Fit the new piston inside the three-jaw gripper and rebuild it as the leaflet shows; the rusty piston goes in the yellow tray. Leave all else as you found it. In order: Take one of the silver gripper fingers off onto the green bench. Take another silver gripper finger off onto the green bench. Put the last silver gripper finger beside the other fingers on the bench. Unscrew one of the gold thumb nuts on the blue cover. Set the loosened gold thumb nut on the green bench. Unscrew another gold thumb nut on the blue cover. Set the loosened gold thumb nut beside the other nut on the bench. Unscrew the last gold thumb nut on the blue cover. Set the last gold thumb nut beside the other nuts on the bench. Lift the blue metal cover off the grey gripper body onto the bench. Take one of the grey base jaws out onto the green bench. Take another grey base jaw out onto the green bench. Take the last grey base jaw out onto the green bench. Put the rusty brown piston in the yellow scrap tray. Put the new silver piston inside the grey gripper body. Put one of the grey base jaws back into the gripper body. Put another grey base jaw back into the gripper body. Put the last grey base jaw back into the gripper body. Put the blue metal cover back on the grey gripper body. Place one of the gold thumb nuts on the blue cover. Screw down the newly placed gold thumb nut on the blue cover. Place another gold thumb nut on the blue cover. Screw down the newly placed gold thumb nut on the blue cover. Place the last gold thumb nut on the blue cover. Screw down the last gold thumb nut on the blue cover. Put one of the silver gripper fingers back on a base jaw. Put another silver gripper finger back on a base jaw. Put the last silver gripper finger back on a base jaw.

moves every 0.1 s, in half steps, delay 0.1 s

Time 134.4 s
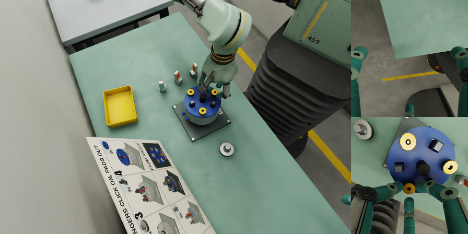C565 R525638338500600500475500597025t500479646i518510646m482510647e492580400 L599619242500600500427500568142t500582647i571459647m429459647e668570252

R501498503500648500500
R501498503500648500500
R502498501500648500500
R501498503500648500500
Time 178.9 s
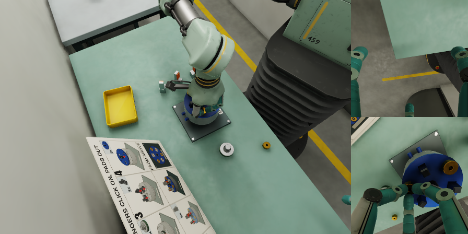C565 R514639321500600500538500593010t500488645i512507646m488505646e494579389 L599619242500600500427500568142t500582647i571459647m429459647e667570252

R499506504500344500500
R499506504500342500500
R499506502500342500500
R501506503499342502500
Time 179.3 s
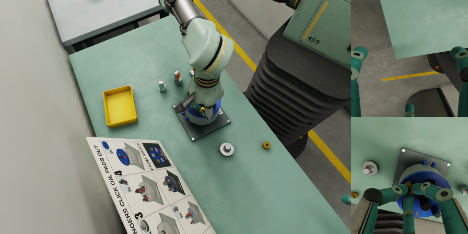C565 R514639321500600500467500594010t500488645i512506646m488505646e495576389 L599619242500600500427500568142t500582647i571459647m429459647e667570252

R501506503500342500500
R501506503500342500500
R501506503500342500500
R501506503500342500500
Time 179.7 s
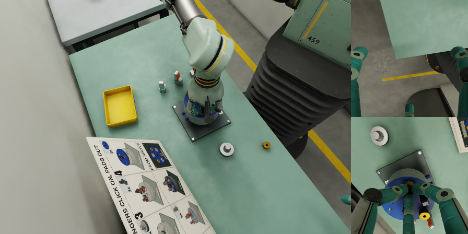C565 R514639321500600500408500539010t500488645i512507646m488505646e496574389 L599619242500600500427500568142t500582647i571459647m429459647e667570252

R501506503500342500500
R501506503500342500500
R501506503500342500500
R500506504500350500500
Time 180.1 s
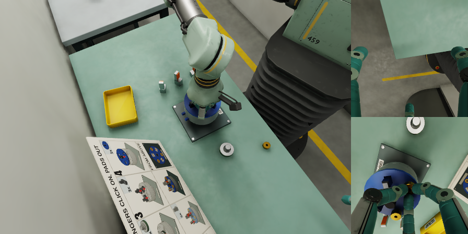C565 R514639321500600500409500458010t500488645i512507646m488505646e497571389 L599619242500600500427500568142t500582647i571459647m429459647e667570252

R500506504500388500500
hold
hold
hold
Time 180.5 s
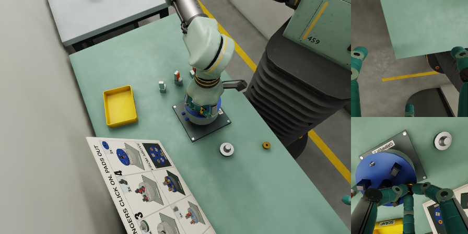C565 R514639321500600499453499411010t500488645i512507646m488505646e497570390 L599619241500600500427500568142t500582647i571459647m429459647e667570252

hold
hold
R500500504501512498500t500507497m513494494
R500496504501532498500t500503498i493496496m509497496
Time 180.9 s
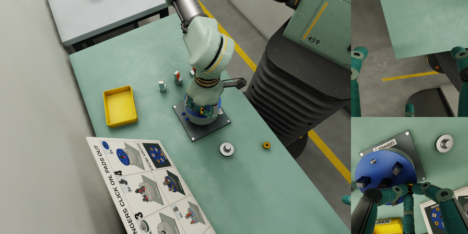C565 R514639321500600499457499410010t500488645i512507646m488505646e497570390 L599619241500600500427500568142t500582647i571459647m429459647e667570252

R500494504501568498500t500497500i500500499m501501499
R502494505500602500500t500492501i505503500m495504500
R503496503500628500500t500491502i505504501m493505501
R503496503500642500500i505504501
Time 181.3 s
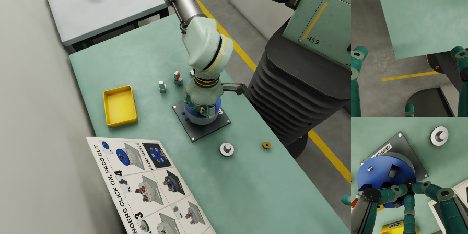C565 R514638321500600500427500431016t500484646i514507645m487507645e497570390 L599619241500600500427500568142t500582647i571459647m429459647e668570252

R501498503500646500500i502502501m497502501
R499498502500648500500
R499498502500648500500
R501498503500648500500
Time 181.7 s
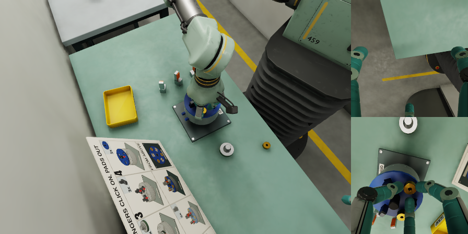C565 R514638322500600500400500493025t500480647i518510647m482510647e496572390 L599619242500600500427500568142t500582647i571459647m429459647e668570252

R501498503500646500500
R501498503500646500500
R501496503500648500500
R501498503500648500500
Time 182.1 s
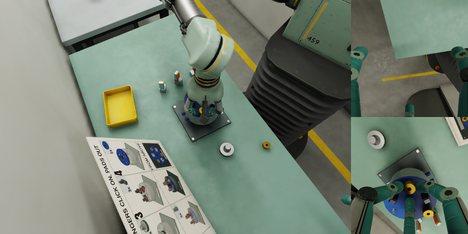C565 R514638321500600500432500573025t500480647i518510647m482510647e495575389 L599619242500600500427500568142t500582647i571459647m429459647e668570252

R501498503500648500500
R501498503499648502500
R501498503499648502500
R501498503500648500500
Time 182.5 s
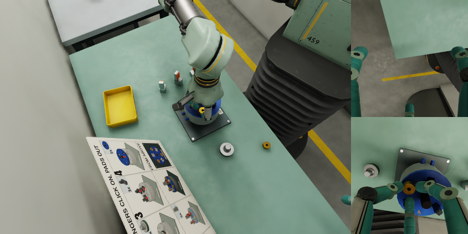C565 R514638322500600500495500600025t500480647i518510647m482510647e495577389 L599619241500600500427500568142t500582647i571459647m429459647e668570252

R501498503500648500500
R499498502500646500500
R501498503500646500500
R501498503500646500500
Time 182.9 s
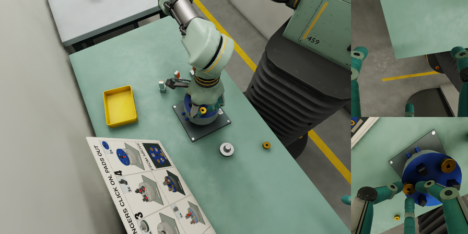C565 R514638322500600500574500567025t500480647i518510647m482510647e494581389 L599619242500600500427500568142t500582647i571459647m429459647e668570252

R501498503500648500500
R501498503500648500500
R501498503500648500500
R501498503500648500500
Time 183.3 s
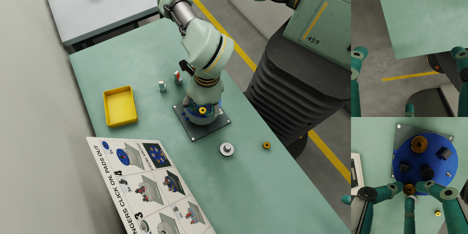C565 R514638322500600500600500504025t500480647i518510647m482510647e493583389 L599619242500600500427500568142t500582647i571459647m429459647e668570252

R501498503500648500500
R501498503500648500500t500505500i496498500m504498500
R502498501500648500500i495497500m504497500
R502498501500642500500t500505500m505497500
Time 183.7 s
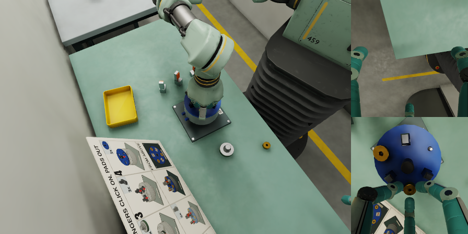C565 R514638322500600500565500424021t500482647i516509647m484510647e493589388 L599619242500600500427500568142t500582647i571459647m429459647e668570252

R502502501500618500500m503498500
R501508503500578500500t500504498i495497497m505497497
R501508503500504500500t500503500i498499500m502499500
R500506504500434500500t500503499i496498498m505497498
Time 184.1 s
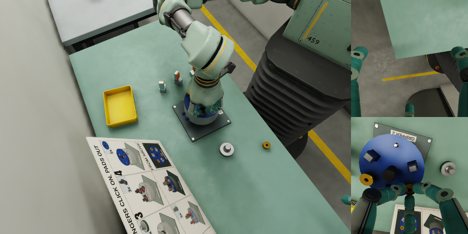C565 R514639321500600500514500401013t500486646i512507646m488508647e492592387 L599619241500600500427500568142t500582647i571459647m429459647e668570252

R500504504500382500500t500506498i491496496m509494496
R500506504500356500500t500509495i488492493m514493492
R500506504500346500500m513493493
R500506504502344501500m513494493
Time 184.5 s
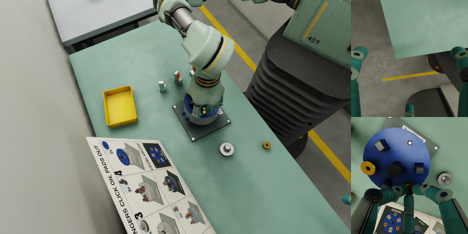C565 R514639321500600499555500416010t500489646i511507646m488506646e492589388 L599619242500600500427500568142t500582647i571459647m429459647e668570252

R499506504502344501500
R499506504502344501500
R499506504500342500500
R499506504500342500500
